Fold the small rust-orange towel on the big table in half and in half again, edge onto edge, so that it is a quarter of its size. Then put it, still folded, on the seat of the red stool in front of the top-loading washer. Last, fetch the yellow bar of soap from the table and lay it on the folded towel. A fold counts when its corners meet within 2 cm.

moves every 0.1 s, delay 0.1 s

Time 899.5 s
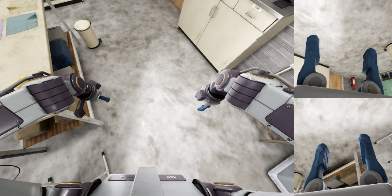C569 R560610285500600500500500400048e570528228 L445610295500597525413487548072e416536233 E500569

B515518514
B507509507
B503505503
B506507503
B512515506
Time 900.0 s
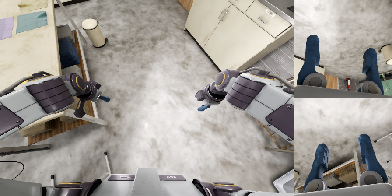C569 R560610285500600500500500400048e570528229 L445610295500597525413488548072e416535234 E500569

B518523510
B523531513
B528537516
B532543518
B536548520
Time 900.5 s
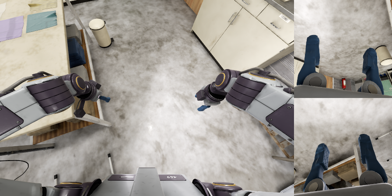C569 R560610285500600500500500400048e573528226 L445610295500597525413487548072e419535232 E500569

B539552522
B541555523
B543557524
B543559524
B543559525
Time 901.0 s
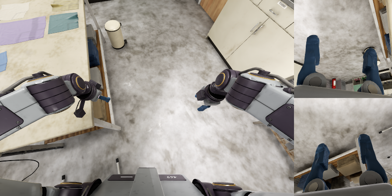C569 R560610285500600500500500400048e573528225 L445610295500597525413487548072e420536232 E500569

B543558525
B542556524
B539553522
B536550520
B533545519
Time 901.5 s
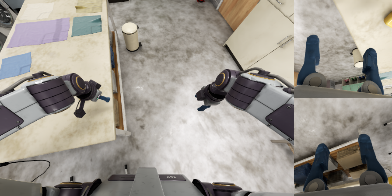C569 R560610285500600500500500400048e570528228 L445610295500597525413487548072e416536233 E500569

B530539517
B525532514
B520526511
B514519508
B508511505
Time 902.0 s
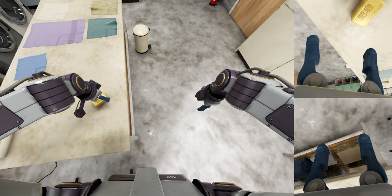C569 R560610285500600500500500400048e571528227 L445610295500597525413487548072e417536233 E500569

hold
hold
hold
hold
hold
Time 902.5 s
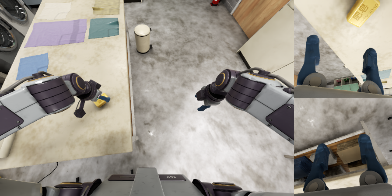C569 R560610285500600500500500400048e570528228 L445610295500597525413487548072e416535233 E500569

hold
L490510500500504497500
L479519501501508494500
L468530502502512491500
L462535502502514489500
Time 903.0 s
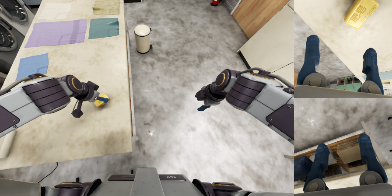C569 R560610285500600500500500400048e570528228 L438616295509596526417493556072e410539232 E500569

L462536501502514489500
L466533501502512490500
L477522500502508494500
L488512500501504497500
hold
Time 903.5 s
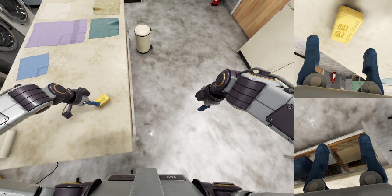C569 R560610285500600500500500400048e570528228 L428626296522594526425500566072e397549230 E500569

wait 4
L501499500
hold
hold
hold
L502507503500501500500
L504515506500503500500
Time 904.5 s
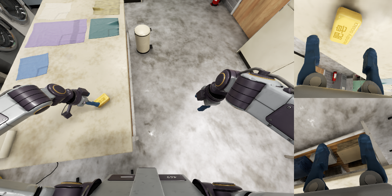C569 R560610285500600500500500400048e570528228 L428626296522594526425500566072e397549230 E500569

L506525509500504500500
L507530510500504499500
L507532510500503499500
L507531509
L507526507
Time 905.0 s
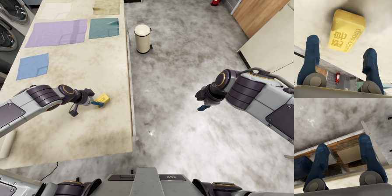C569 R560610285500600500500500400048e570528228 L430637299524594524429501570072e399554239 E500569

L506522506
hold
L501507502
hold
L500501500
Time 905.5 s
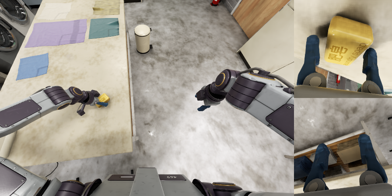C569 R560610285500600500500500400048e570528228 L432643301525594524429501570072e400556242 E500569

hold
L500500500500500500468
L500500500
hold
hold
hold
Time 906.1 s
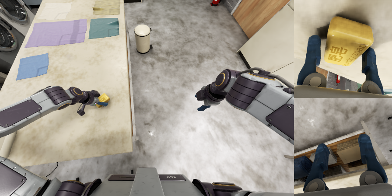C569 R560610285500600500500500400048e570528228 L432644301525594524429501570060e400556242 E500569

hold
hold
hold
hold
hold
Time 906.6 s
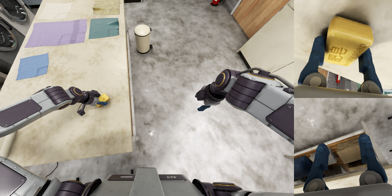C569 R560610285500600500500500400048e570528228 L432644301525594524429501570053e400556242 E500569

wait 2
L500488500
L500475500
L500460500e500484484
L500452500500500501500e501482482
L500450500e503481482
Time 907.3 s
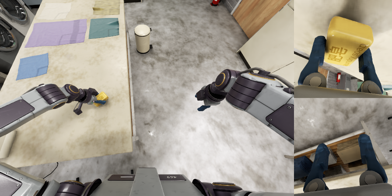C569 R560610285500600500500500400048e570528228 L432633301524594524429500570053e400552238 E500569

L500452500
L500458500
L500466500
L500478500500501500500
L500488500
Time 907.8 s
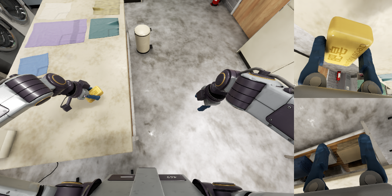C569 R560610285500600500500500400048e570528228 L432617301524594524429500570053e402546233 E500569

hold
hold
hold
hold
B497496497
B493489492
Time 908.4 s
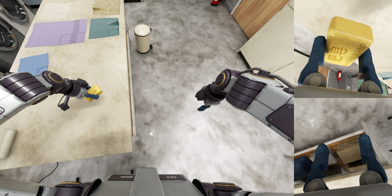C569 R560610285500600500500500400048e570528228 L432616301524594524429499571053e403545232 E500569

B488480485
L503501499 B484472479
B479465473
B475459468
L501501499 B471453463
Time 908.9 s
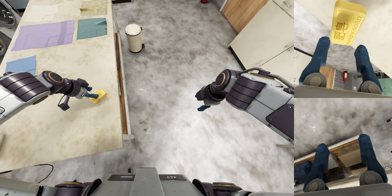C569 R560610285500600500500500400048e570528228 L432616301524594524429499571040e403545232 E500569

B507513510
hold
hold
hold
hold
